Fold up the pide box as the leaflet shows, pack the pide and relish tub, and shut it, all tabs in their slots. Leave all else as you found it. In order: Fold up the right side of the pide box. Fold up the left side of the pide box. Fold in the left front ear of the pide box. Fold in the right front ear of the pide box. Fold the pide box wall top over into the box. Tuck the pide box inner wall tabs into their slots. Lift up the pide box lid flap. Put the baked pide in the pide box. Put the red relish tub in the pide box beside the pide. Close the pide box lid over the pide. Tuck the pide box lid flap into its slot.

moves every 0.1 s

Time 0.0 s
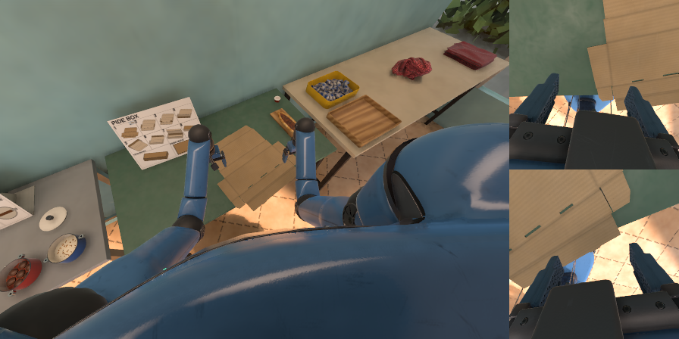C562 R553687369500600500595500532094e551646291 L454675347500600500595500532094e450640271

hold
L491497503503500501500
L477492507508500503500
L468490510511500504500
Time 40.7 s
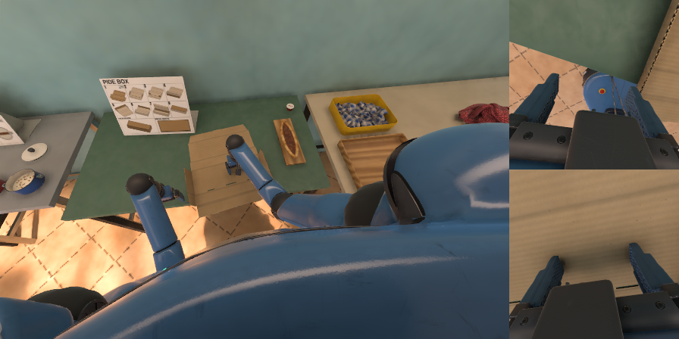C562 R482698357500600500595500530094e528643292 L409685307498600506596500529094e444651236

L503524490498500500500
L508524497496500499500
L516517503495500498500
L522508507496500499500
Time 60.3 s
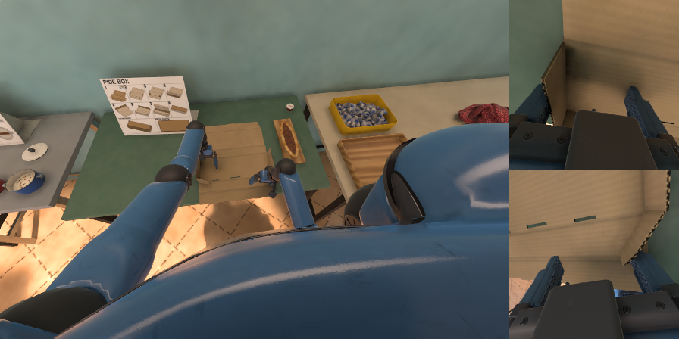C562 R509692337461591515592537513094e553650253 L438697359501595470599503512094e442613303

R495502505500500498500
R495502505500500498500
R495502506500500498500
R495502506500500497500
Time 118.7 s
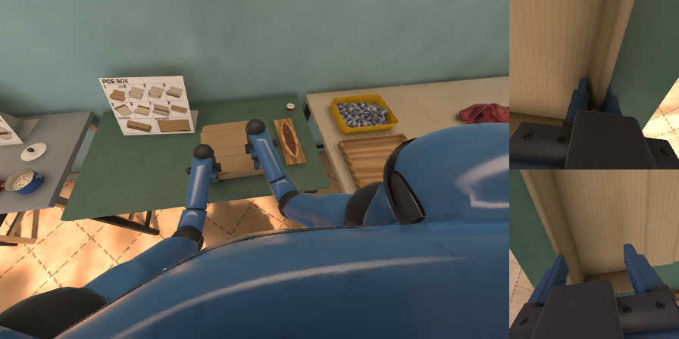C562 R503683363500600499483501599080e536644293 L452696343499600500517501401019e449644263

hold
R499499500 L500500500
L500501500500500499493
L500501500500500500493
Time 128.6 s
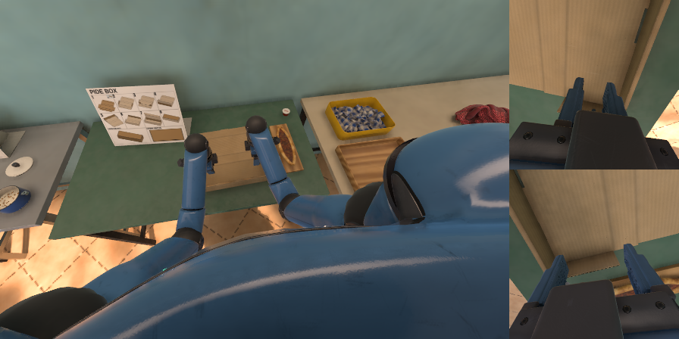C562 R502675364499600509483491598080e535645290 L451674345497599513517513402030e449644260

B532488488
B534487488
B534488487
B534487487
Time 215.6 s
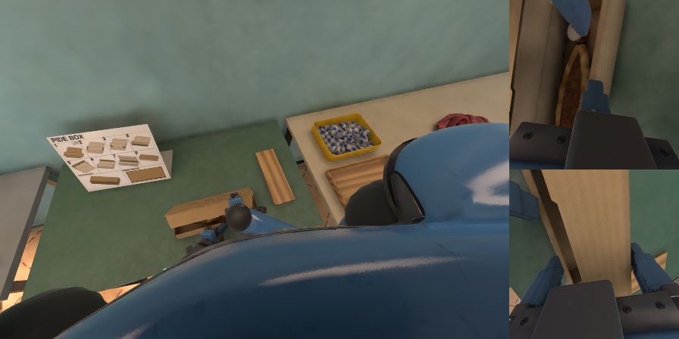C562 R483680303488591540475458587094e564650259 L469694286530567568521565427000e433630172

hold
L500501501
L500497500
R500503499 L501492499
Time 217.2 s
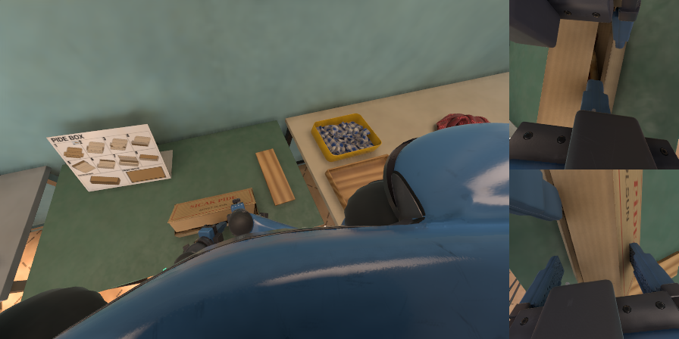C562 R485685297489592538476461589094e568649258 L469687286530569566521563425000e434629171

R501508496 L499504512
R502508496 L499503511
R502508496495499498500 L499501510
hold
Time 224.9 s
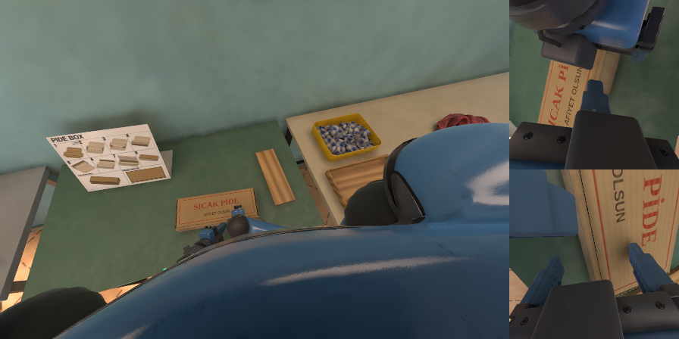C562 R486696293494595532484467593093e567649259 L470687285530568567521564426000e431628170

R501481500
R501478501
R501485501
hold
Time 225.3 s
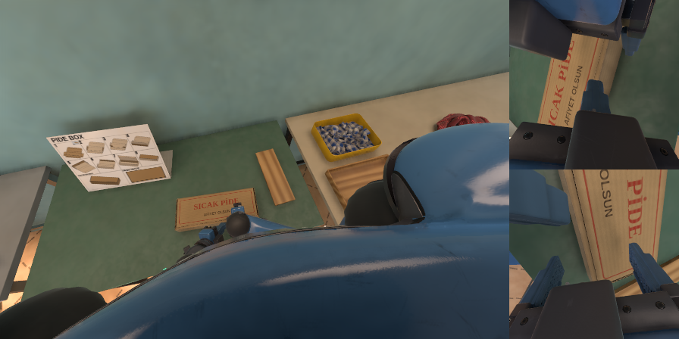C562 R486689293494595532484467593093e566649259 L470687285530568567521564426000e431628170

hold
hold
R505497502 L497494500500500500519
R511493503501500500500 L493489500500500500540
R517489504 L490486500500500501540
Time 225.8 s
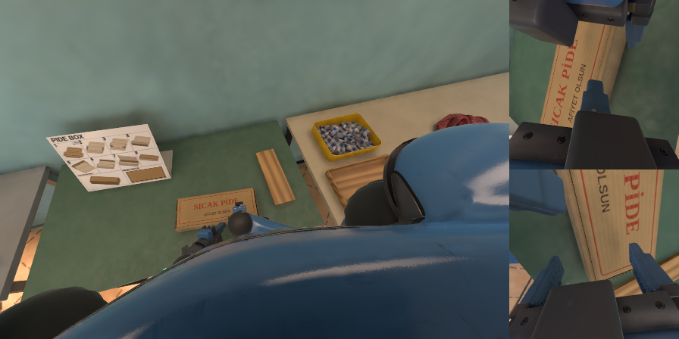C562 R489687294494594533484467593093e569649258 L468685285530568567521564426000e437627168

R519487504501500500500 L489484501500500500540
R519487505501500500500 L489483501500500500540
R519488507502500500500 L489483502500500500540
R516490506 L490485502500500500540
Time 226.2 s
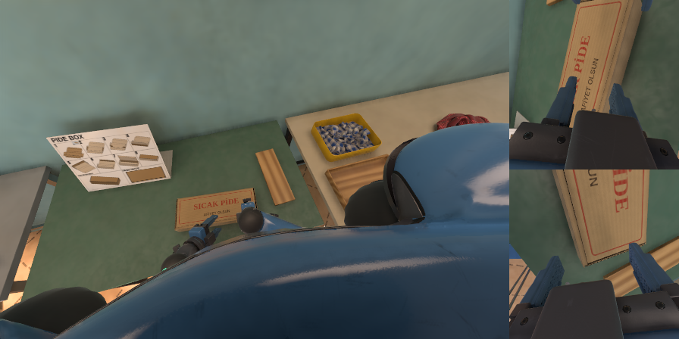C562 R497682297494594534484465592093e575647255 L463677285529568567521564426055e454627167

R513492503501500500500 L492488503500500500539
R507495501 L495493501
hold
L500500500
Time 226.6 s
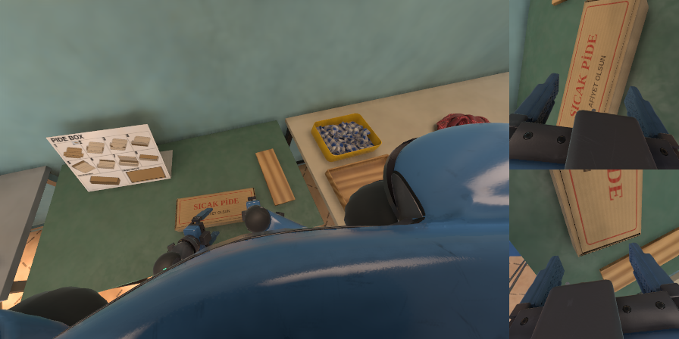C562 R500679297494593535484465592093e577646253 L461674286529568567521564426094e461627168

hold
hold
hold
R501495500e501494500 L500496500e503494501
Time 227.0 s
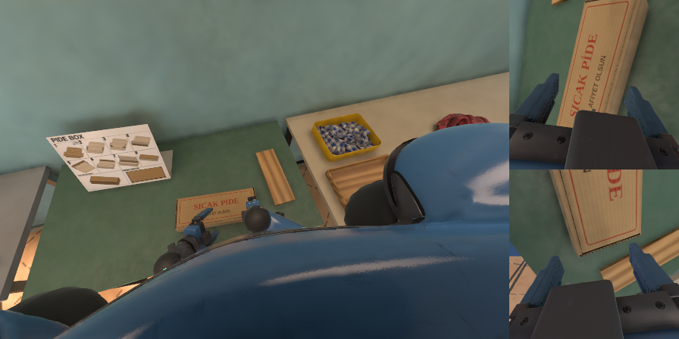C562 R500679297494593535484464592093e578646254 L461674286529568567521564426094e461627168

R500488500e501486500 L500488500e503487501
R500481500e500481500 L500481500e501481500
R500476500e499480500 L500476500e500479499
R500475500e499480500 L500475500e500479499
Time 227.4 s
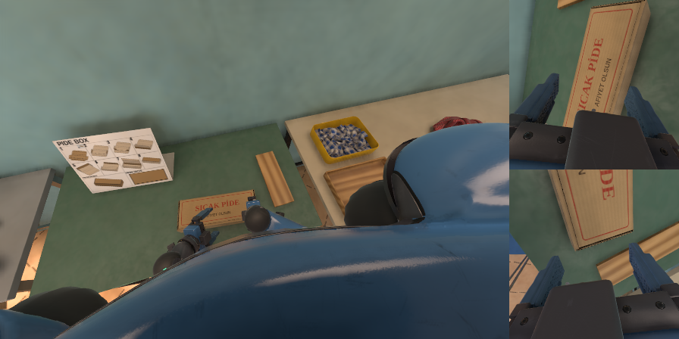C562 R500679297494593535484464592093e577646254 L461673286529568567521564426094e461627168

R500477500e499480500 L500477500e500479500
R500480500e500480500 L501480500e501479500
R500481500e500480500 L501481500e501480500
R500480500e500480500 L500480500e501480500
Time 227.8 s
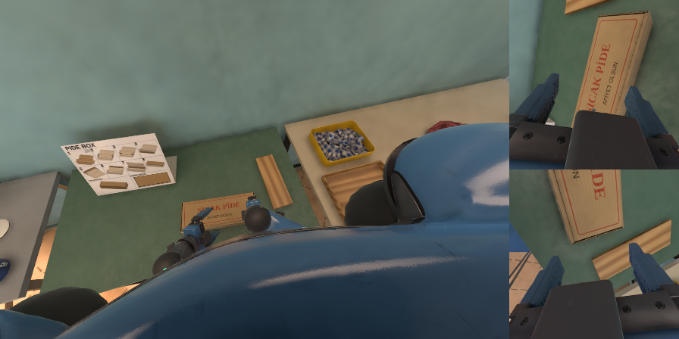C562 R500678297494593535484464592093e577646254 L461673286529568567521564426094e461627168

R500483500e501480500 L500483500e501480500
R500490500e502483499 L500490500e500484500
hold
R500500500
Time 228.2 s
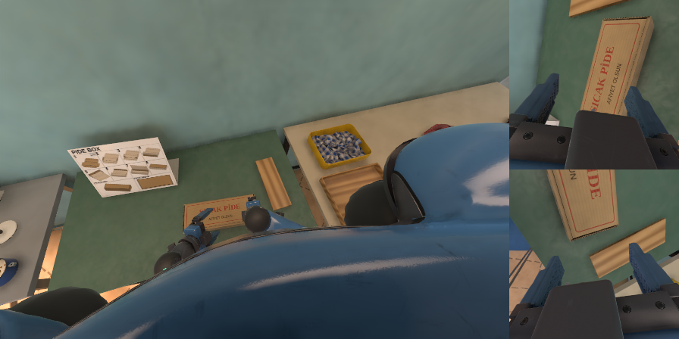C562 R501680297494593535484464592093e578646253 L461675286529568567521564426094e461627169

hold
hold
hold
hold
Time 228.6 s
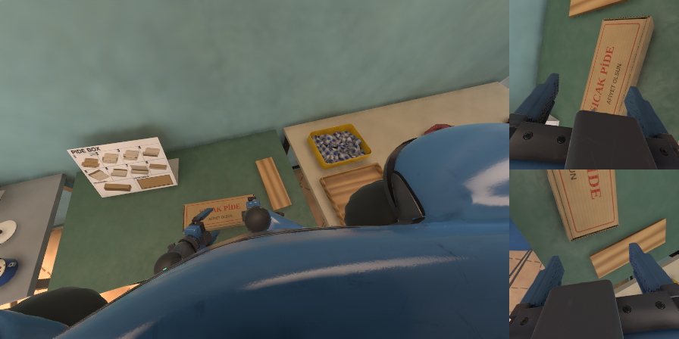C562 R501680297494593535484464592093e578646253 L461674286529568567521564426094e461627168

hold
hold
hold
hold
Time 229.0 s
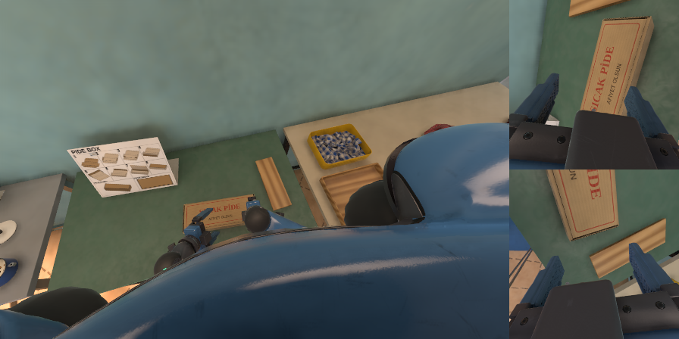C562 R500680297494593535484464592093e578646253 L461674286529568567521564426094e461627168

done
